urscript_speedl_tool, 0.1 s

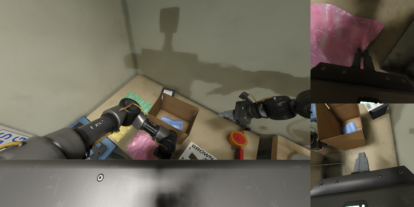R 364 506 267, -50 82 29, 50 0 86, 0. L 45 767 86, 0 100 0, 87 0 -49, 9. Base. Head 0 56. Camera 784, 0 83 56, 100 0 0

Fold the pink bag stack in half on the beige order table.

speedl(in_tool([0.000, 0.000, 0.000, 0.00, 0.00, 0.00]), a=5) # right
rq_move(255) # right
speedl(in_tool([0.000, 0.000, 0.000, 0.00, 0.00, 0.00]), a=5) # left
rq_move(255) # left
set_base([0.000, 0.000, 0.00])
set_head([0.00, 0.00])
